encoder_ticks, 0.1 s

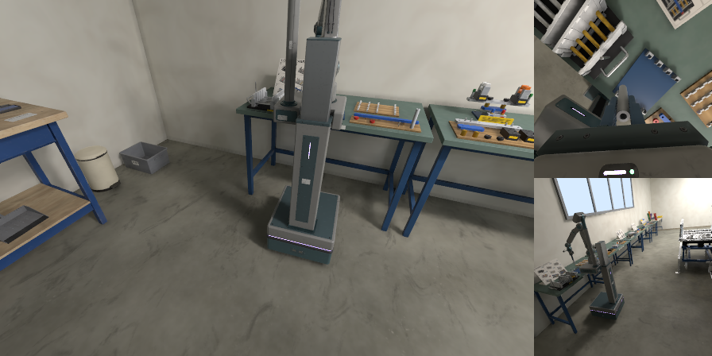R joints -19 1 -4 135 0 44 -30, 361 83 272, 0 0 -100, 71 -70 0, 19. Torso joints 610. Base. Camera -1295 -133 569, 78 26 -57, 31 -95 0
1828,2056,2004,3586,2050,2552,1704,19,610,0,0,2048

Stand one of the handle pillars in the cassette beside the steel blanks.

1771,2097,2060,3531,2049,2565,1750,0,610,0,0,2048
